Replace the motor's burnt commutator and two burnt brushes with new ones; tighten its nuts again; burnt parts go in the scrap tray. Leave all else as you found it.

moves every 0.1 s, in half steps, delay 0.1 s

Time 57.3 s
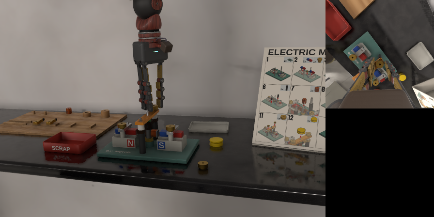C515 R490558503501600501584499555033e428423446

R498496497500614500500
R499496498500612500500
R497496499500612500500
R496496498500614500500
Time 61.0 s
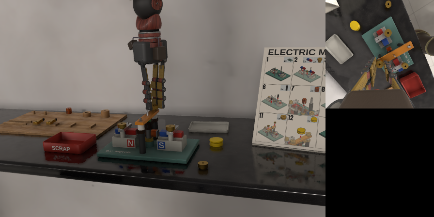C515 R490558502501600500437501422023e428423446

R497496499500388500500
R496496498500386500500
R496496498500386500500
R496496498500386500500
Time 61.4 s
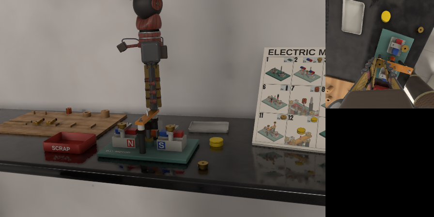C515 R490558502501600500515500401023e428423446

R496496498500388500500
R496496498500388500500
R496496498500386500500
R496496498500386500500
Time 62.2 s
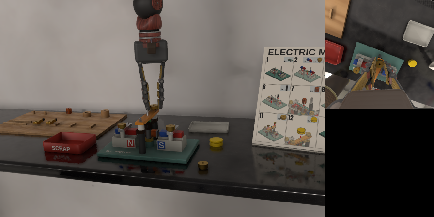C515 R490558503500600501597499524023e428423446

R496496498500386500500
R496496498500386500500
R498496497500388500500
R498496497500388500500
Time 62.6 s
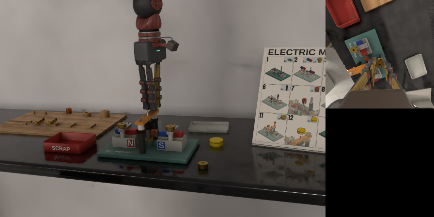C515 R490558503501600501548499588023e428423446

R498496497500386500500
R498496497500386500500
R498496497500394500500
R498496497499432498500
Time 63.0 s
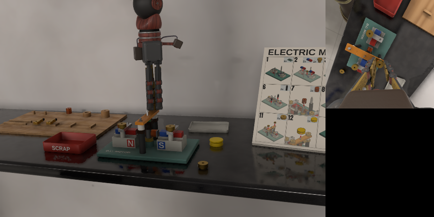C515 R490558503500600501468500595023e428423446

hold
hold
R498496497500500500500
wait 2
R498496497500508500514
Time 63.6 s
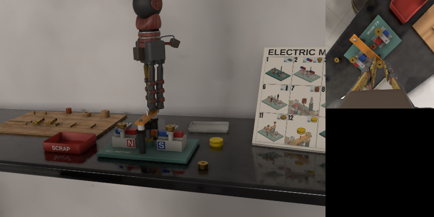C515 R490558503501600500450500586023e428423446

R498496497500522500510
R498496497500556500500
R498496497500590500500
R499496498500608500500
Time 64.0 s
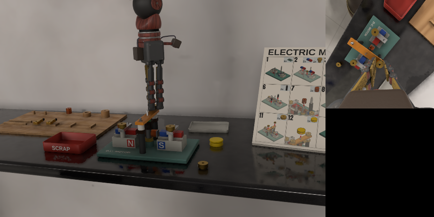C515 R490558502501600500467500595026e428423446

R497496499500612500500
R497496499502612499500
R497496499502612499500
R496496498500614500500
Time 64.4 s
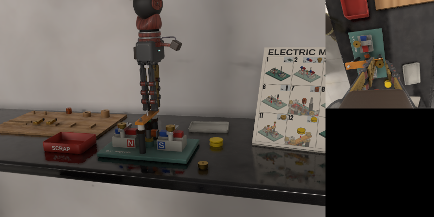C515 R490558502501600501545499589033e428423446

R496496498500614500500
R499496498500614500500
R499496498500612500500
R498496497500612500500
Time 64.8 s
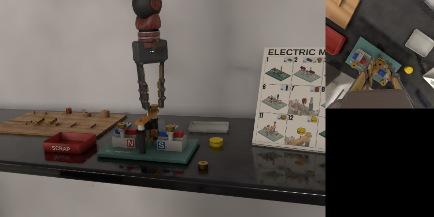C515 R490558503501600501597499526033e428423446

R496496498500614500500
R496496498500614500500
R498496497502612499500
R499496498502612499500
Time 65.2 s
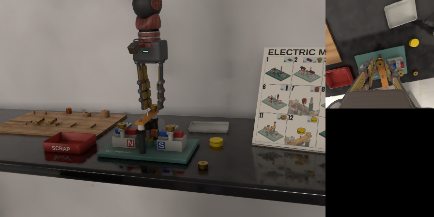C515 R490558503501600500584499446033e428423446

R498496497501614502500
R496496498501614502500
R499496498500612500500
R497496499500612500500
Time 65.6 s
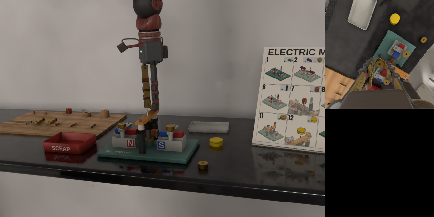C515 R490558502500600500517500402033e428423446

R496496498502614499500
R498496497502614499500
R498494497500612500500
R496496498500612500500
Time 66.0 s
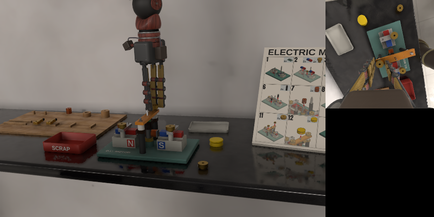C515 R490558503501600501439501421033e428423446

R497496499500614500500
R497496499500614500500
R499496498502612499500
R499496498502612499500
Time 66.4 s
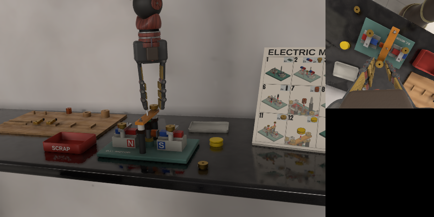C515 R490558503500600500400500491033e428423446

R498496497500606500500
R496496498500568500500
hold
hold
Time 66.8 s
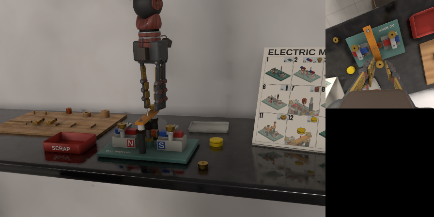C515 R490558502501600500418500557033e428423446

R498496497500500500500
hold
R499496498500500500487
R499496498500498500500
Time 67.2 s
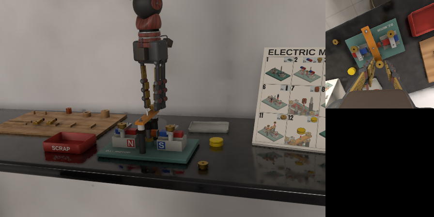C515 R490558502501600500419500559033e428423446

R496496498500496500500
R496496498500490500500
R496496498502478499500
R499496498502446499500
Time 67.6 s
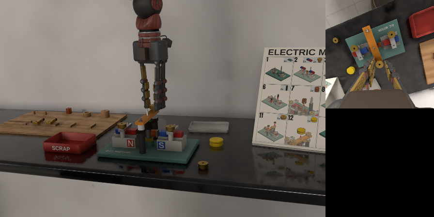C515 R490558503500600500416500554029e428423446

R498496497500414500500
R499496498499394498500
R499496498499388498500
R499496498500388500496
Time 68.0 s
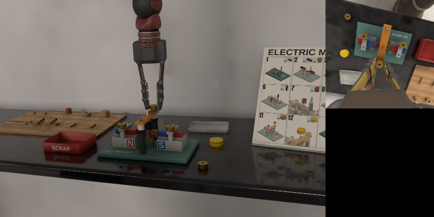C515 R490558502501600500400501493024e428423446

R499496498500388500500
R499496498500386500500
R497496499500386500500
R497496499500386500500
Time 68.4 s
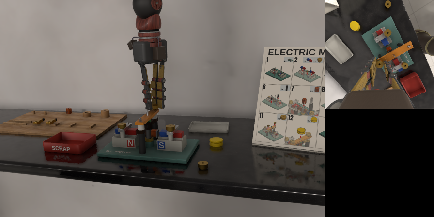C515 R490558502501600500437501422024e428423446

R497496499500386500500
R497496499500386500500
R497496499500388500500
R497496499500388500500
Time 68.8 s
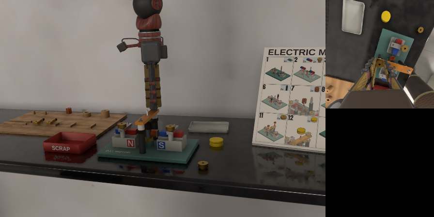C515 R490558502501600500515500401023e428423446

R497496499500386500500
R496496498500386500500
R496496498500386500500
R495496499500388500500
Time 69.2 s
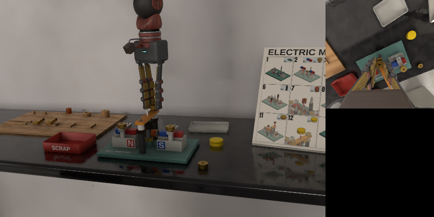C515 R490558502501600501583500445023e428423446

R495496499499388498500
R496496498499386498500
R496496498500386500500
R496496498500386500500
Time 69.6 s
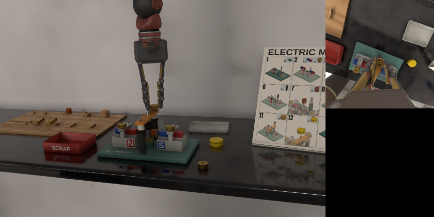C515 R490558503501600500597499524023e428423446

R495496496500386500500
R495496496500386500500
R495496496500388500500
R496496498500388500500
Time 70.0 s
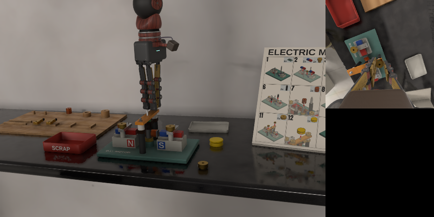C515 R490558503501600501548499588023e428423446

R496496498500386500500
R498496497499386498500
R498496497499394498500
R498496497500434500500
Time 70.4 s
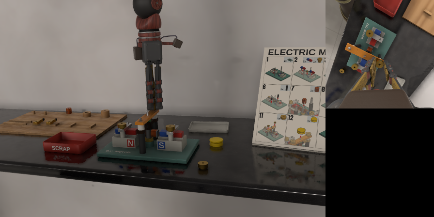C515 R490558503501600501468500595023e428423446

R498496497500474500500
hold
hold
R498496497500508500515
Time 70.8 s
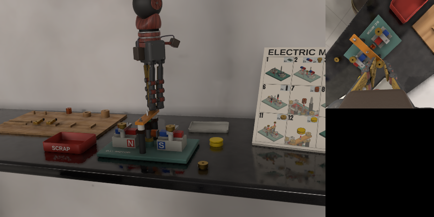C515 R490558503501600501449500586023e428423446

R498496497500522500509
R498496497500556500500
R498496497500590500500
R497496499500608500500
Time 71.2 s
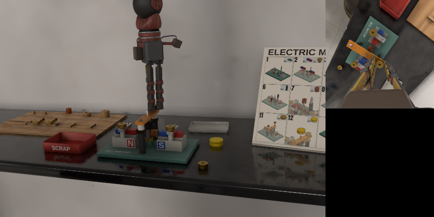C515 R490558502501600501476500597032e428423446

R497496499500612500500
R497496499500614500500
R499496498500614500500
R498494497500612500500
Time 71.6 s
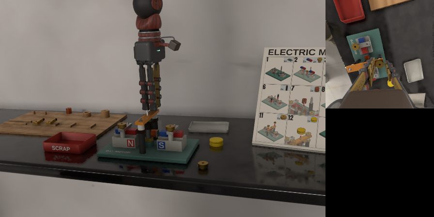C515 R490558503500600500555499584033e428423446

R498494497500612500500
R498496497502614499500
R497498499500614500500
R496496498500614500500
